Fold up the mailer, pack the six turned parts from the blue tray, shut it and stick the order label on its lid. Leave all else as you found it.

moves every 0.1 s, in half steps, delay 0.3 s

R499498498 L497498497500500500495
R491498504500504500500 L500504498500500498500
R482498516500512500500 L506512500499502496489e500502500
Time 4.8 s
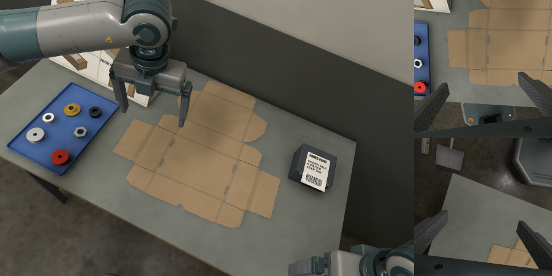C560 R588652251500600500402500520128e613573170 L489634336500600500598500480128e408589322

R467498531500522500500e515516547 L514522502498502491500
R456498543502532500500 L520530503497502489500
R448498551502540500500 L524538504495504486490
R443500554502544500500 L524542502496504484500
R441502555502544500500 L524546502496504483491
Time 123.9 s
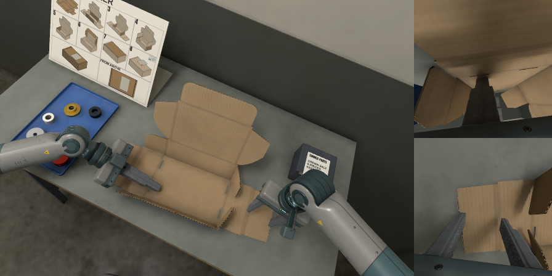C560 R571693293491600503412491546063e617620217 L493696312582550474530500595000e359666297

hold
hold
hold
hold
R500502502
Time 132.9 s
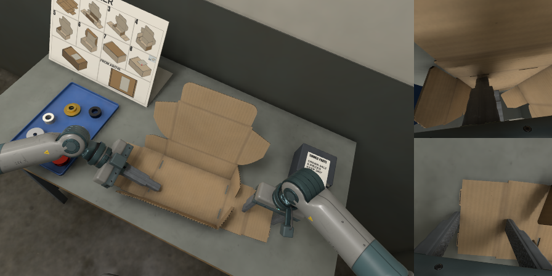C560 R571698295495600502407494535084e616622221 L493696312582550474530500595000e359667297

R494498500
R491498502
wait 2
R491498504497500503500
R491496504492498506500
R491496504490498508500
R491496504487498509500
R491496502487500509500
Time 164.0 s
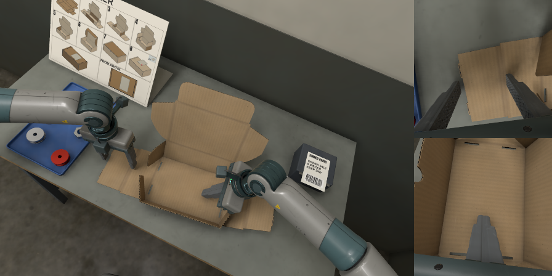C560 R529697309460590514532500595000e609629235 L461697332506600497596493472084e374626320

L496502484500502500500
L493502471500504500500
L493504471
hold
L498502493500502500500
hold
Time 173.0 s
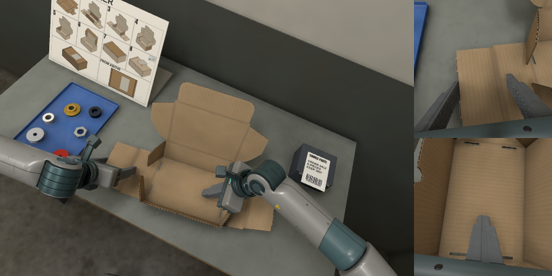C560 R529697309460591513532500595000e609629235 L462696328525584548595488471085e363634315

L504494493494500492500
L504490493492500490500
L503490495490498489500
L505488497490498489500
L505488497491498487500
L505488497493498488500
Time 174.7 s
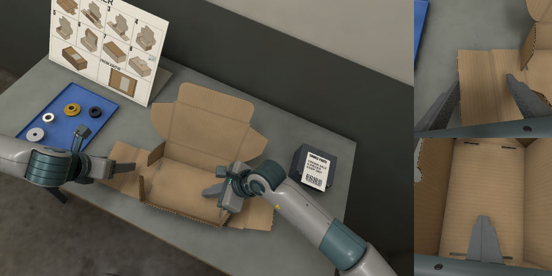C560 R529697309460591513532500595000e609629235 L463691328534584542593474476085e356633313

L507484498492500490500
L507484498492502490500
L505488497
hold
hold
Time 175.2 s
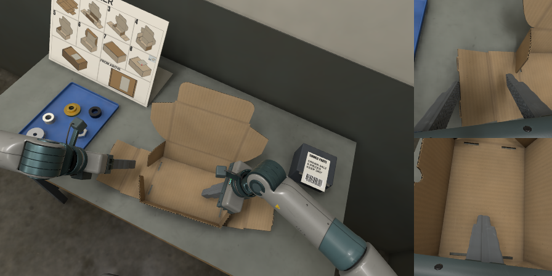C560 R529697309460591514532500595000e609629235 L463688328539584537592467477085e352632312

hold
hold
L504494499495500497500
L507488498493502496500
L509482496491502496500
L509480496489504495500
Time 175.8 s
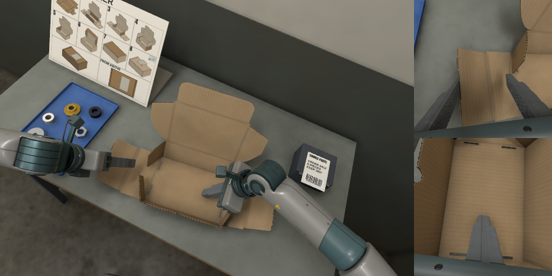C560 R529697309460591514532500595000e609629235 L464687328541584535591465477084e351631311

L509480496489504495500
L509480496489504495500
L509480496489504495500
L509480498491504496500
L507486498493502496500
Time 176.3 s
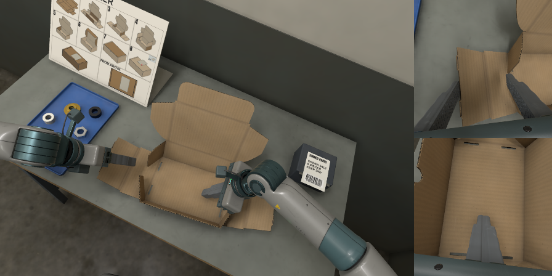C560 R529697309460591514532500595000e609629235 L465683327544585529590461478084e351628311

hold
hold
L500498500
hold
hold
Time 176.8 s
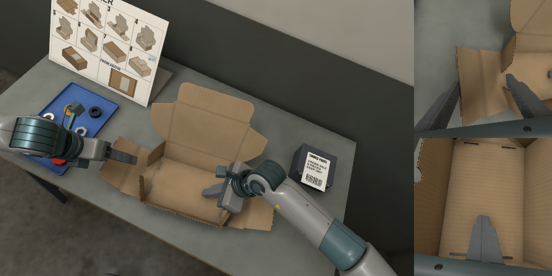C560 R529697309460591514532500595000e609629235 L466680327546585524588458478084e350627312

L504494499496502499500
L509486498494502500500
L512480495491504502500
L514478495491504502500
L516480496489504501500e515478512
L517480496490504499500
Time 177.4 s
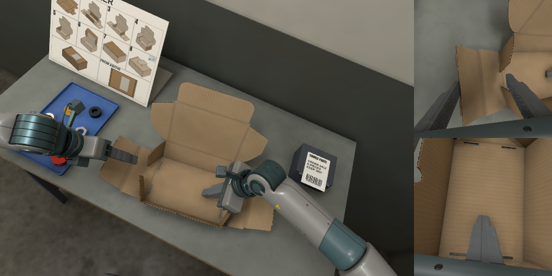C560 R529697309460591514532500595000e609629235 L467679327546586521588458479084e351625312

L518480494490506499500
L516480496492506500500
L511484497494504500500
hold
hold
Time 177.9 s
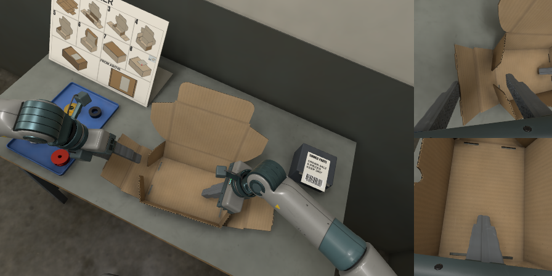C560 R529697309460591514532500595000e609629235 L470675325546588514588457478084e354622314

hold
hold
L505494503498502501500
L511486505496504501500
L521478505491506504500
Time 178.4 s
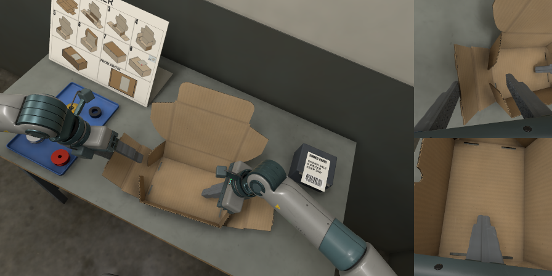C560 R529697309460591514532500595000e609629235 L470674325546588512588457478084e355621315

L529474501488508505500
L536474497484510506500
L541476492483512508500
L544480490483512508500
L548484490483512508500
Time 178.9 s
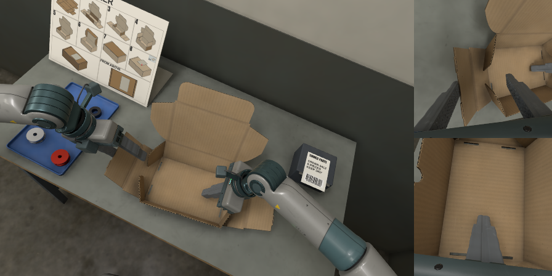C560 R529697309460591514532500595000e609629235 L474670326544590505588458477084e361618317

L549490488485510509500
L549494488487508509500
L545494487493504513500
L545494487498502516500
L543494486503502519500
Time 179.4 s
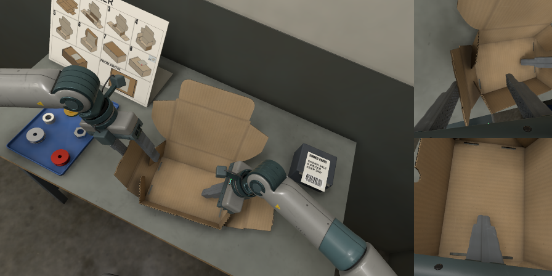C560 R529697309460591514532500595000e609629235 L483667324538592492589461475084e374615321

L543494486505500520500
L545496487506500518500
L545496487506500516500
L540496489505500512500
L531494493504500509500
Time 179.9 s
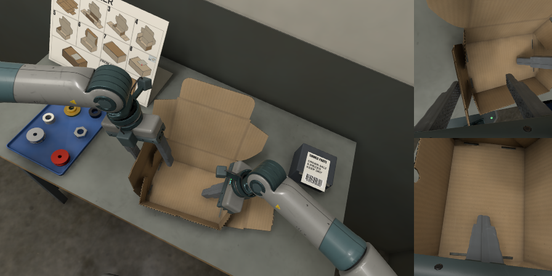C560 R529697309460590514532500595000e609629235 L492666321526596492593472474084e390610324

L519496497
hold
hold
hold
L498500500500500500500
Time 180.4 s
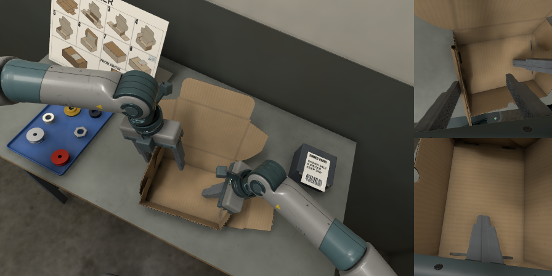C560 R529697309459590514532500595000e609629235 L498665319520598494594479474084e400607324

hold
L500500500
L503500497
L508500494499500498500
L513500491498500493500
L518500488497500489500
L521504489496500484500
L525508490493500480500e484528500
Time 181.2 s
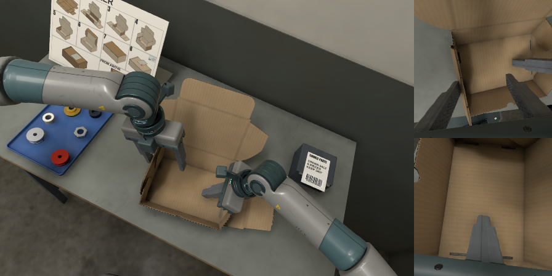C560 R529697309460590514532500595000e609629235 L499665319520598494594479474084e401607324

L525514490492500475500
L525516492492500475500
L520516493494500476500
L516514496495500480500
L509510498496500484500
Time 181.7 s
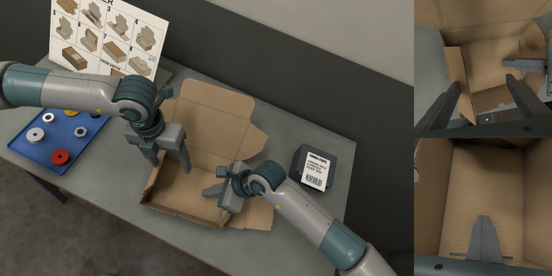C560 R529697309460590514532500595000e609629235 L503666317532594491591467475084e397612324

hold
hold
hold
L500504500
hold
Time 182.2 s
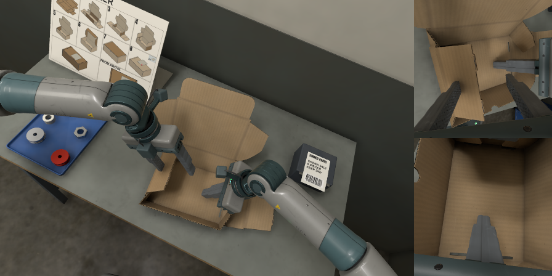C560 R529697309460590514532500595000e609629235 L506668316542590489587457476084e394617323

L500504500
L502508499
L503512497500500502500
L505514497
L507516498499502504500
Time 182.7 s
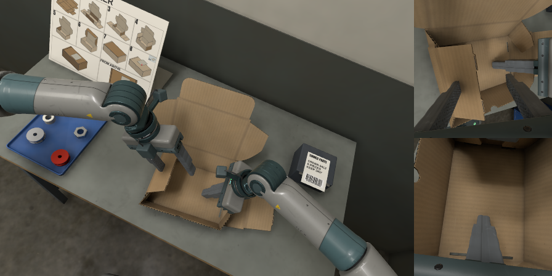C560 R529697309460590514532500595000e609629235 L506668316542590488587456476084e394617323

L507516498500502506500
L507516498502502507500
L505518497502500509500
L504518499502500509500
hold
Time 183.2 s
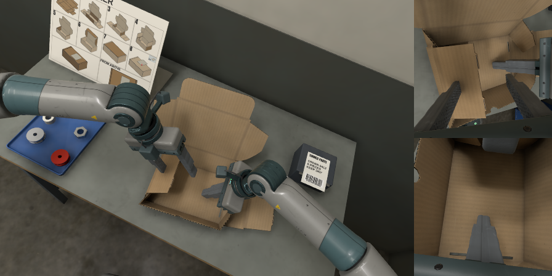C560 R529697309460590514532500595000e609629235 L507670315540591488587459475084e397617323

hold
L498508500
hold
hold
hold
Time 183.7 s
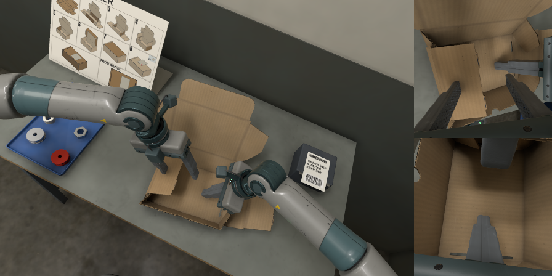C560 R529697309459590514532500595000e609629235 L508671315536593490589463474083e400616323

L494508500500500500496
L489508501500500500486
L487510503
L487508503498500500491
L485510502
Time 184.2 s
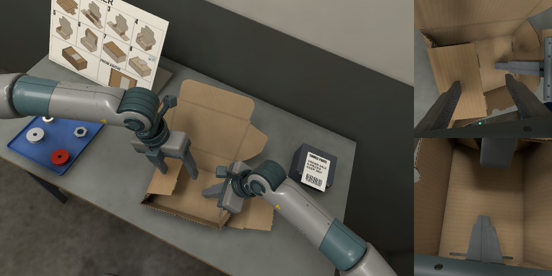C560 R529697309460590514532500595000e609629235 L508672315536593490589463474069e399616323

L485510502498500500491
L484512504
L484510506500500500490
L482512506
L484508506500500500491
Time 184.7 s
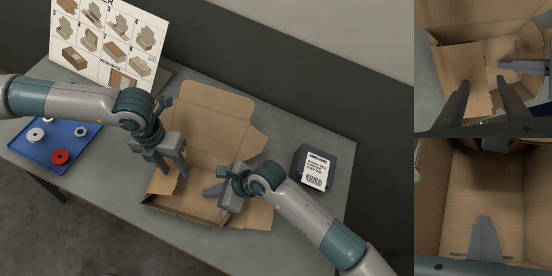C560 R529697309460590514532500595000e609629235 L506673316536593490589462474050e397617323

L482510506
L482510506500500502489
L482512506
L482512506500500502491
L482514506
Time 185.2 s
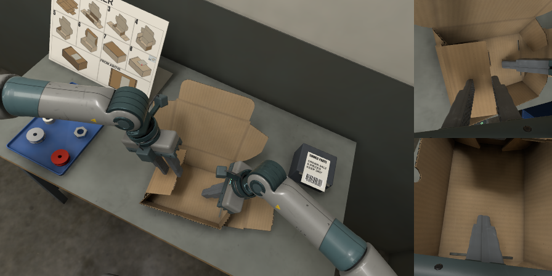C560 R529697309459590514532500595000e609629235 L503674316536593490589462474022e394618323

L482512506
L486512505500500502497
L488512505
hold
hold
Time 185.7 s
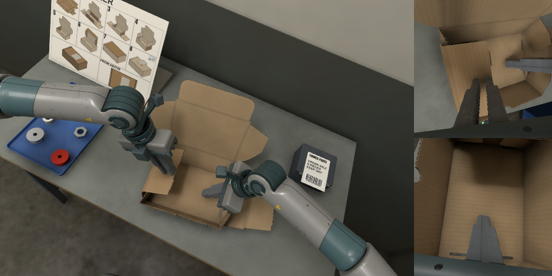C560 R529697309459590514532500595000e609629235 L500674317536593490589462474007e391618323

hold
L495510503503500513500
L498510501507500522500
L498508501509500531500
L498506500510500535500
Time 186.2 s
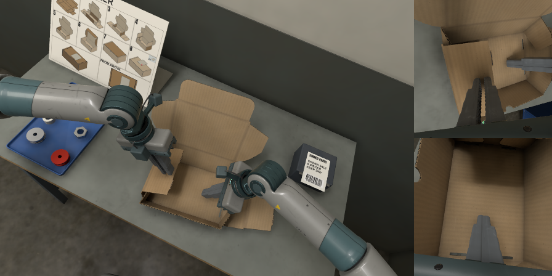C560 R529697309460590514532500595000e609629235 L500674317536593490589463474007e391618323

L498502500509500537500
L500500500510500535500
L498502500508500527500
L498502500
hold
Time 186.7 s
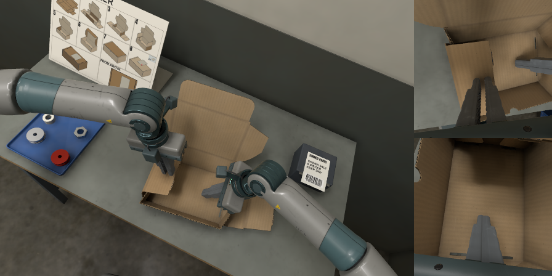C560 R529697309459590514532500595000e609629235 L500674317515599495595484473008e405610323

hold
hold
L491502502500500502504
L487504503500500502514
L483504504
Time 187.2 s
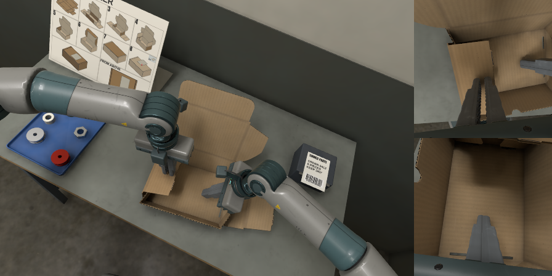C560 R529697309460590514532500595000e609629235 L501674317509600497596491472008e410608323

L483504504500500502509
L482506506
L482504506500500502509
L482506506
L482504506502500500509
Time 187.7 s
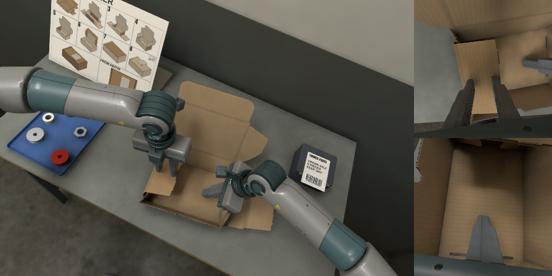C560 R529697309459590514532500595000e609629235 L498674318509600497596491472032e408608323

L482506508
L482506508500500502509
L480506507500500502500
L482504506500500502504
hold
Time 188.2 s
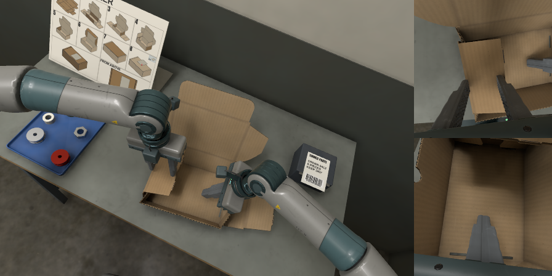C560 R529697309460590514532500595000e609629235 L496675319509600497596490472060e405608324

hold
hold
hold
R496510499499498496514
R496494499498498493500
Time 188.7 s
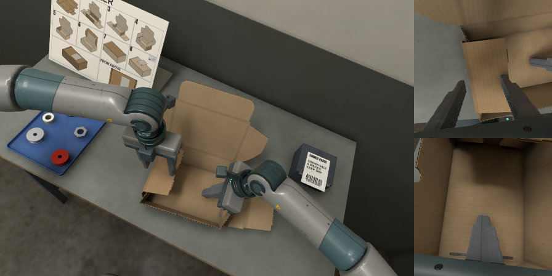C560 R529697309459590514532500595000e609629235 L494675319510599497596490472064e403608324

R497470495496496491500
R498446493495494488516
R503422495495494486500
R509416496494494482528
R516412496493496480500 L494502499
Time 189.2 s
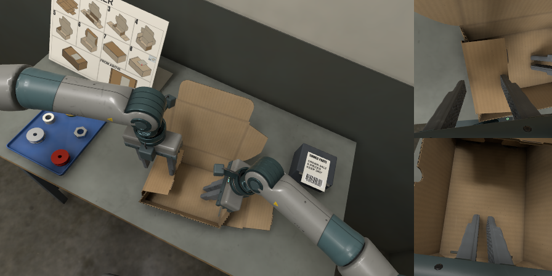C560 R529694309463592511530500595029e609627237 L494675320509600496596490472064e402608324

R523410498492496475528
R531420493490498473500
R540436489491500469527
R551460484492500467500e493456521
R565480479490500466515
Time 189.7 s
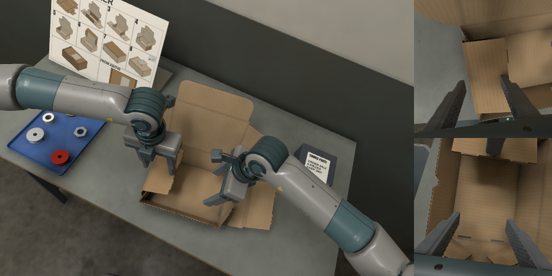C560 R532677309476597506527501596085e607618243 L494675320509600497596490472064e402608324

R569494478491500469500
R565500479492500475500
R545500485
R523500489496500491500
hold
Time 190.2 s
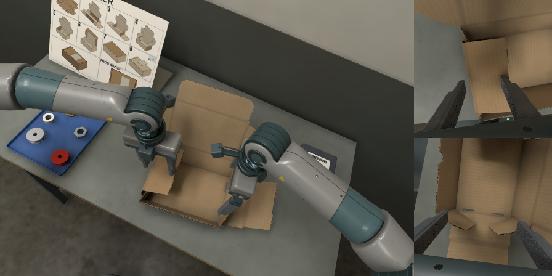C560 R544673305496600501527500596126e607611245 L494675320509600497596490472064e402608324

hold
hold
R498498500
hold
R498502500
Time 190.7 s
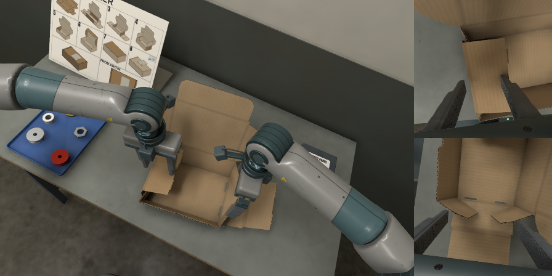C560 R548673304500600499527501596126e607611245 L494675320509600497596490472064e402608324

R496508501502498500500
R495514503502498500497
R493518502502498500507
R493520502
R495520503
R497520503
R498520501
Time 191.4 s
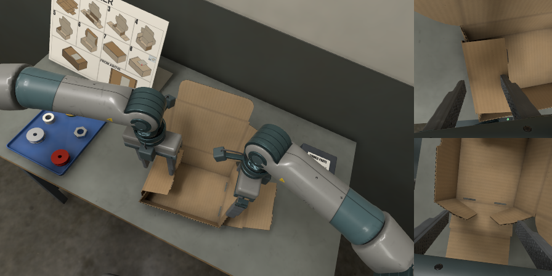C560 R547675305500600500526500596123e607612245 L494675320509600497596490472064e402608324

R498516500500500498503
hold
R497506497500500500496
R497506497502500500500
hold
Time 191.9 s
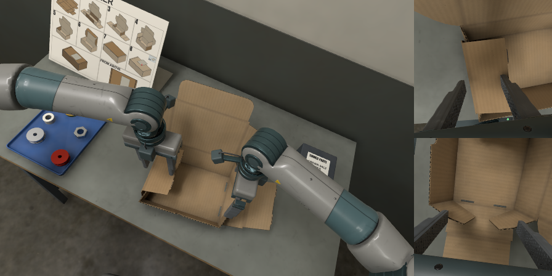C560 R547679306500600500526500596126e606614245 L494675320509600497596490472064e402608324

hold
hold
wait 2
R496504499500500500494
R496504499500500500486
R494504499
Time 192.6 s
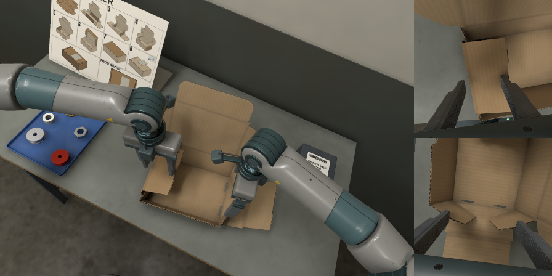C560 R547679306500600500526500597122e606614245 L494675319509600497596491473064e402608324

R494504500500500500493
R494506500
R493506502500500500493
R494508500
R494508500500500500493
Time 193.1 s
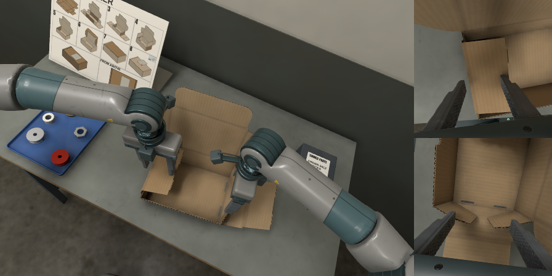C560 R547680306500600500526500597101e606614246 L493676319509600497596491472064e403608324

R492510500
R491510502500500500494
R489512501
R489510501500498502494
R490512499
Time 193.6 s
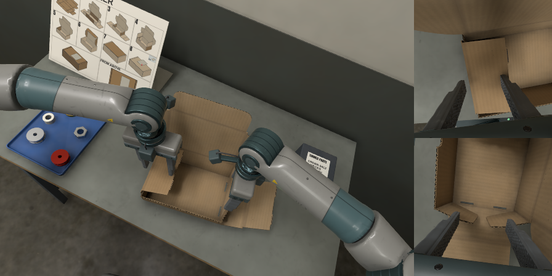C560 R546680306501600500526500596079e606615246 L493675319508600497596491472064e403608324

R492510500500500502496
R492512500500500500500
hold
hold
hold
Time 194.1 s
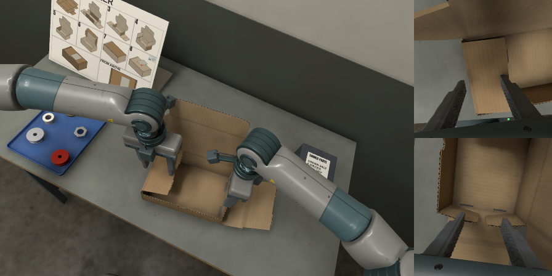C560 R545681306500600499526500596067e605615247 L493675319508600497596491472064e403608324

R496512499
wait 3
L498508501503498505500
L497514503504498509500
L495520503505498512500
L495522503505498512503
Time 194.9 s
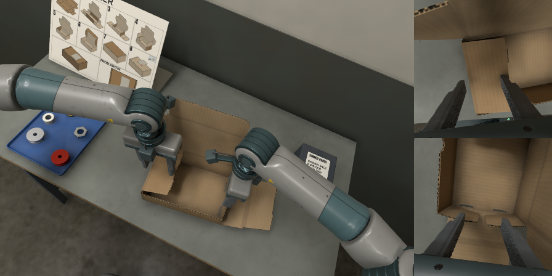C560 R545681306501600500526500596066e605615248 L493676319508600497596491473064e403608324

L496524501503498511500
L498526501502498509493
L496528499
L496530499501500502496
L496534499
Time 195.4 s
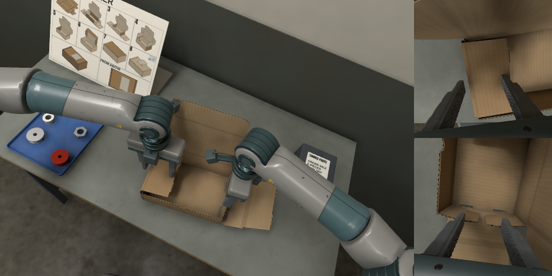C560 R545681306501600500526500596066e605615248 L493680320501600500596499474060e408608323

L496544499500500500494
L496550501
L494556500499500498494
L494562500
L492568500497500495494
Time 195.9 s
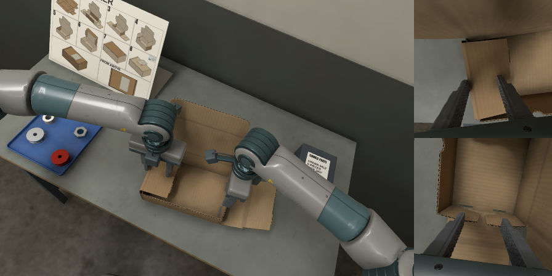C560 R544681306501600500526500597067e605615248 L492681320498600501597503474052e409608323

L493560502
L493518502500500494495
L491510502
L489510501500500498495
L489510501
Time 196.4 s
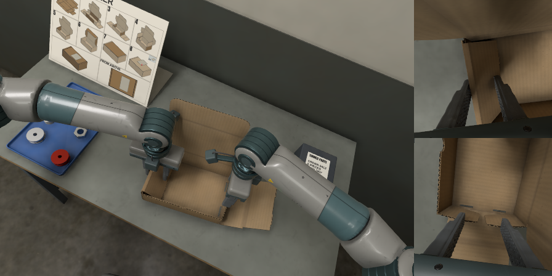C560 R544681306501600500526500597066e605615248 L491690320499600500597501474036e408614323

L490508499500500500496
L492508500
L492506498
hold
hold
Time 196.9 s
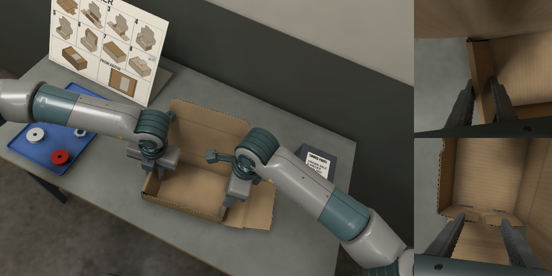C560 R544681306501600500526500597066e605615248 L490692321500600501597500474028e405615323

hold
L496502499500500502496
L496504499500500502494
L494506500500500502495
L491506502500500502494
L491508504
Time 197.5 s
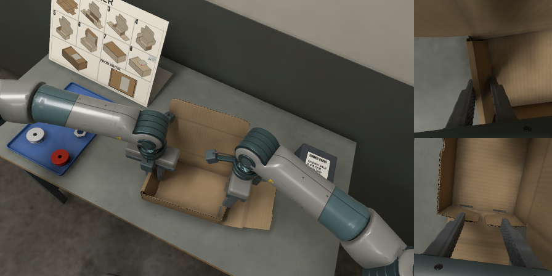C560 R544681306501600500526500597067e605615248 L490692321500600501597500474024e405615323

L489510503499500504494
L488510505
L486510505501500504504
hold
hold
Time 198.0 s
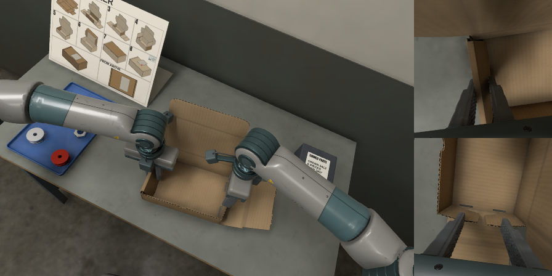C560 R544681306501600500526500597067e605615248 L489692321502600500596498474021e404616323

L487512503500500506504
hold
hold
hold
hold
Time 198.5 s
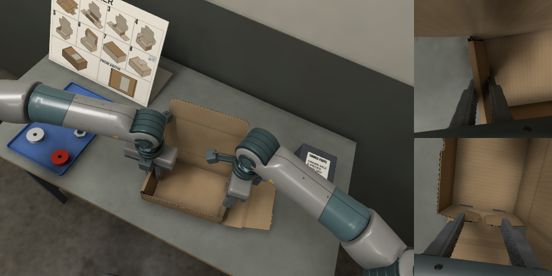C560 R544681306500600500526500597067e605615248 L489692321502600500596498474019e403616323

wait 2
L489510503500500506490
L489508503
L489506503
L491504502502500507491
L491502502502500507491
L493502502
